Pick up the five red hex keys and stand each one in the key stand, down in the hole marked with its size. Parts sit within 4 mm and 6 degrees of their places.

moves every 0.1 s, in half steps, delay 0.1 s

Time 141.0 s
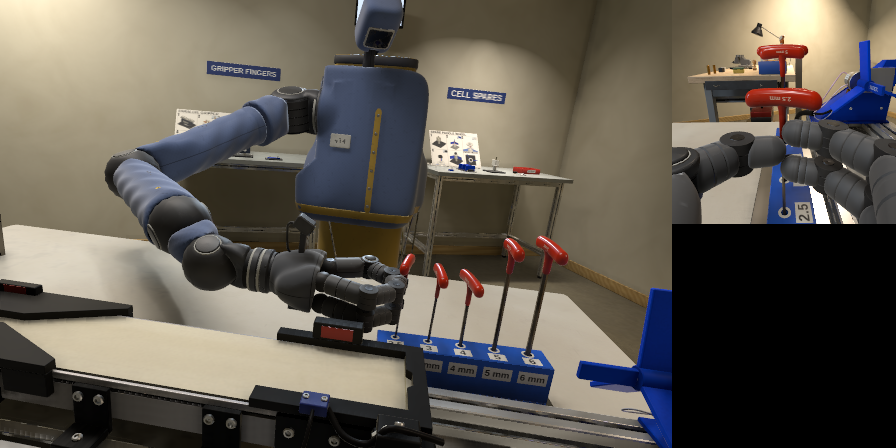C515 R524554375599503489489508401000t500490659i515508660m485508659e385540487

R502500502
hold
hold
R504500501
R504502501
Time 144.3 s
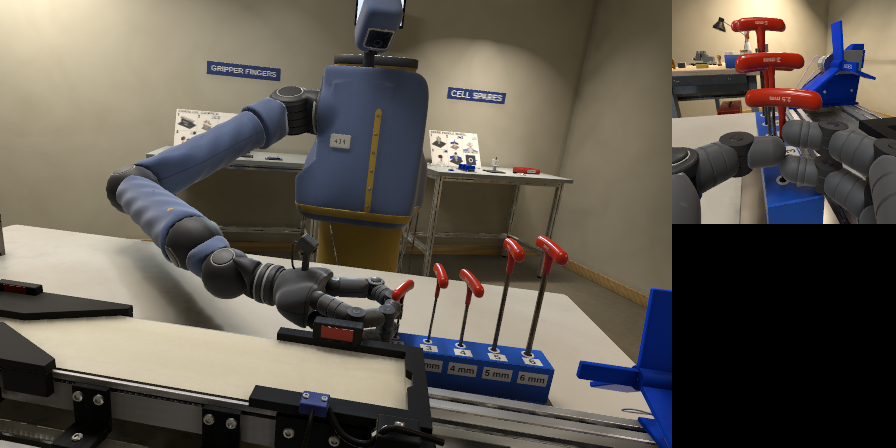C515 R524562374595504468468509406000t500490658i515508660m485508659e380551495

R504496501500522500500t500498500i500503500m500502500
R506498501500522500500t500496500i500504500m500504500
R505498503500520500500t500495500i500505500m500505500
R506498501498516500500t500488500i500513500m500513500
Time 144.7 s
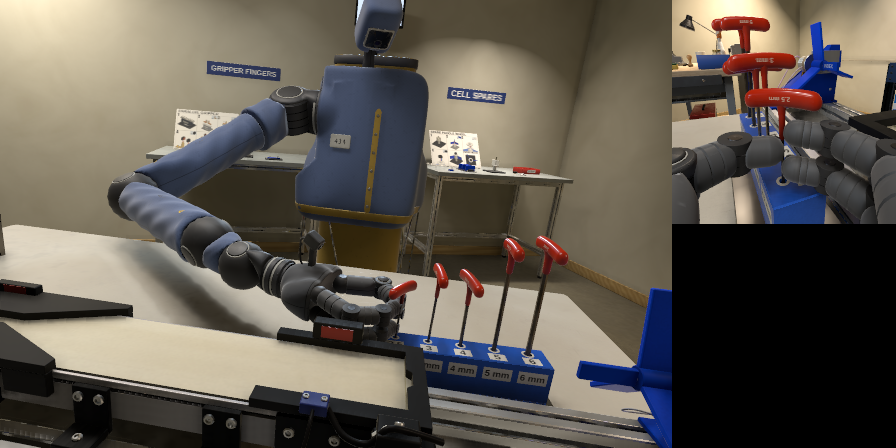C515 R524562374589504454454509412000t500488658i515510660m485510659e378556500

R504498501498514500500t500481500i500520500m500520500e500514510
R504496501500512500500t500478505i500525507m500525507
R503496503500510500500i500519506m500518507
R503498503500508500500t500491504i500511505
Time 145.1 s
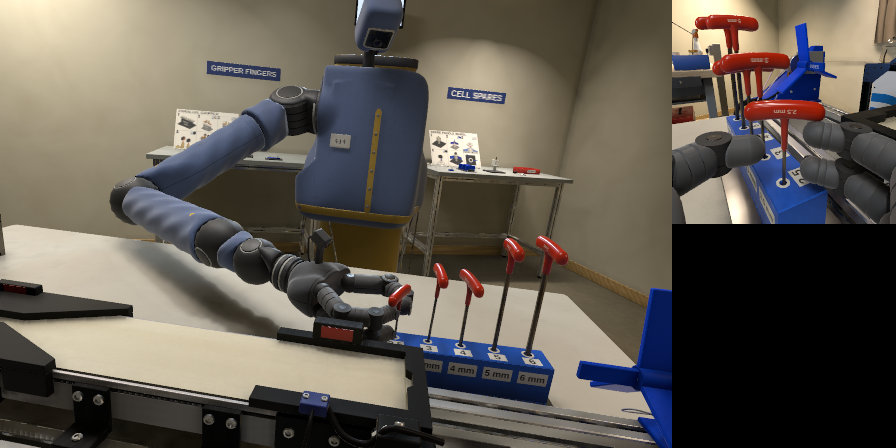C515 R525562374583504445444508417035t500470659i515528661m485528661e378559502

R504498501500506500500
hold
R504498501
hold
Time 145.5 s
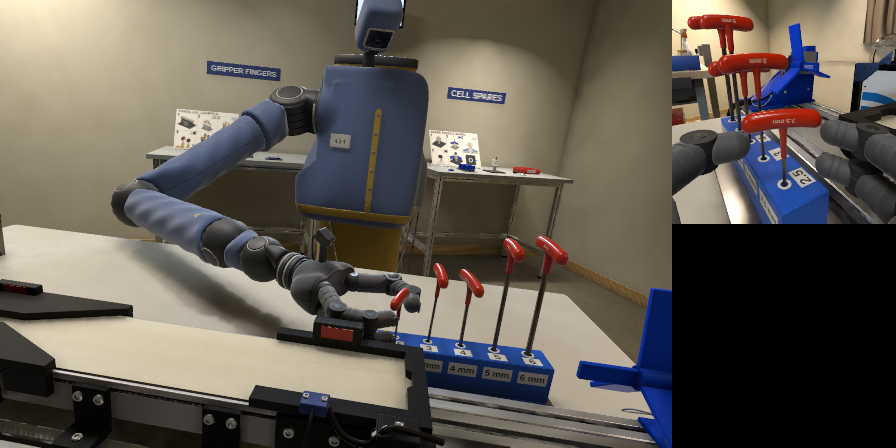C515 R525562374581504441441508420055t500461663i515538666m485538666e379561503

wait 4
R497498505
R492498508
R484496515
R479494520
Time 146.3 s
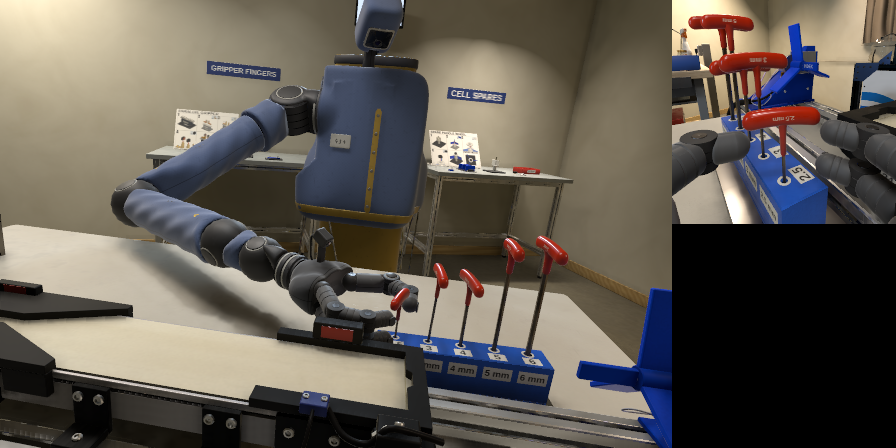C515 R524562374581504441441508420055t500461663i515538666m485538666e378561504

R472492525
R469486528e468490526
R465478529e463482527
R465468529e463480527
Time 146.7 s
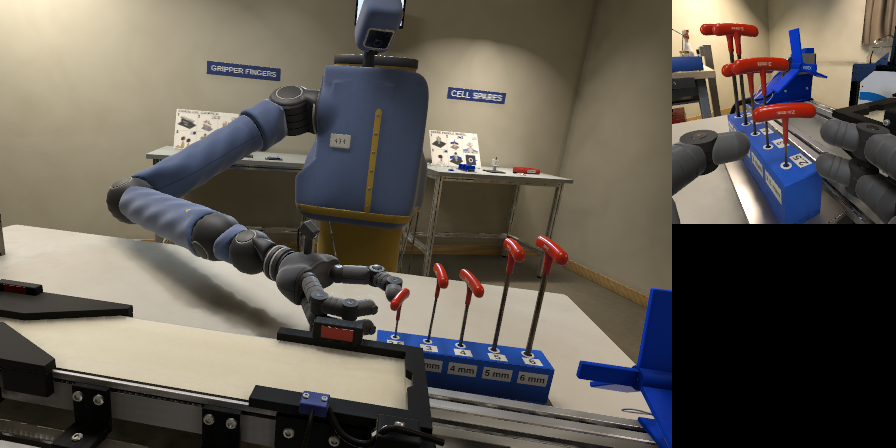C515 R518561379580504441441508420055t500461663i515538666m485538666e372560509

R463458531e461478528
R462452531e461476528
R463448527e461472526
R468448524e466472523
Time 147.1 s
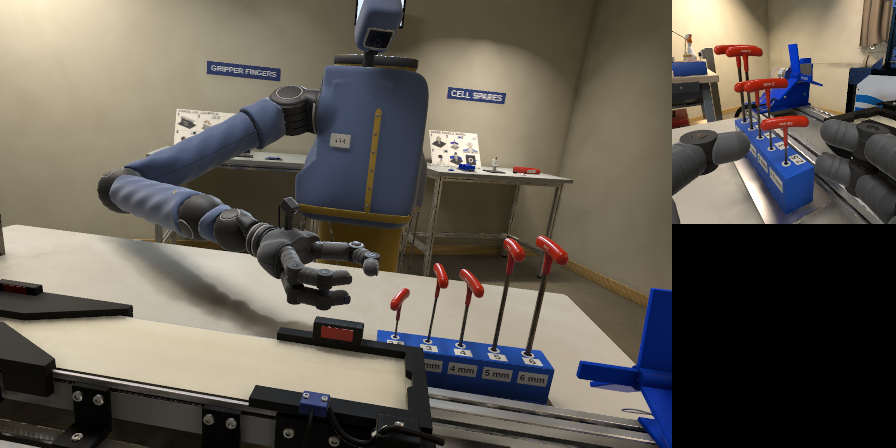C515 R509553386580504441441508420055t500461663i515538666m485538666e363555515

R475452521e473476519
R478458516e478480516
R485466513e483484513
R490476510e488488510
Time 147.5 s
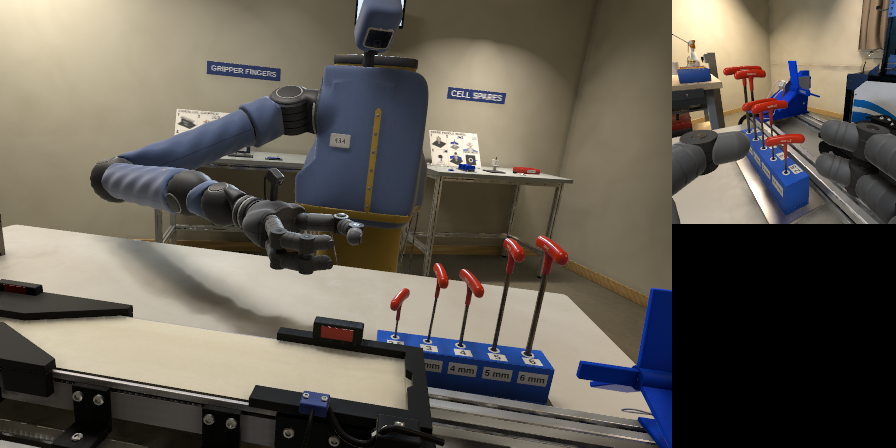C515 R503543390581504441441508420055t500461663i515538666m485538666e357549519

R496488507
hold
hold
hold
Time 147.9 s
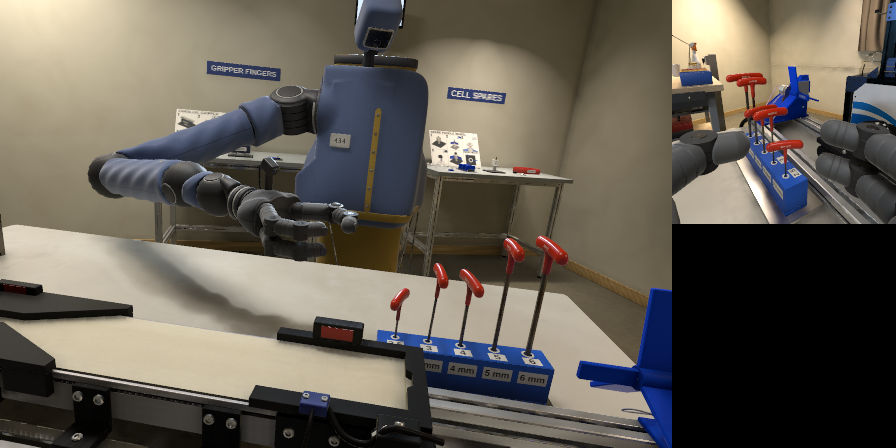C515 R501540392581504441441508420055t500461663i515538666m485538666e355547520

hold
hold
hold
hold
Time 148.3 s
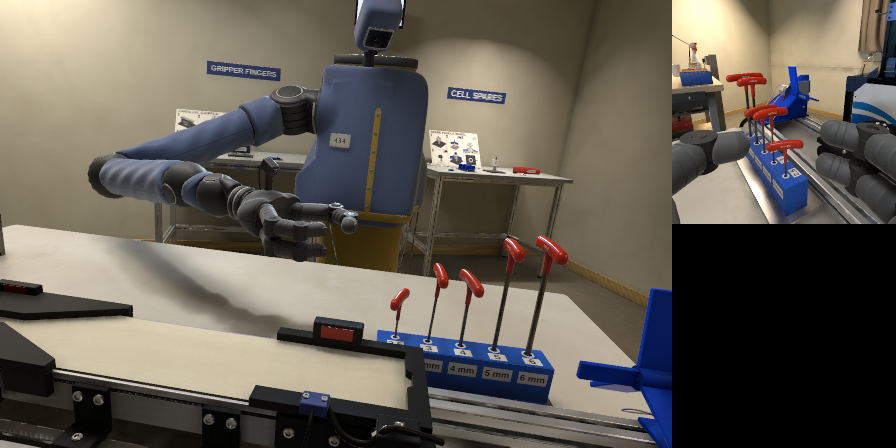C515 R501540392581504441441508420055t500461663i515538666m485538666e355547520

hold
hold
hold
hold
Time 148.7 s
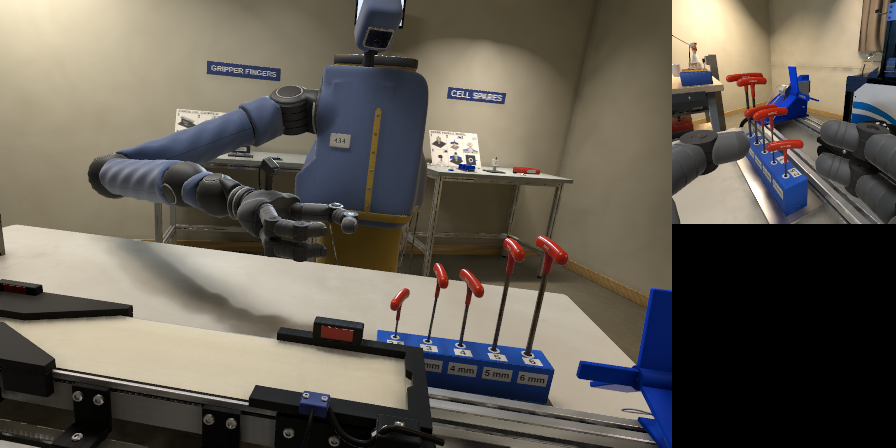C515 R501540392581504441441508420055t500461663i515538666m485538666e355547520

done
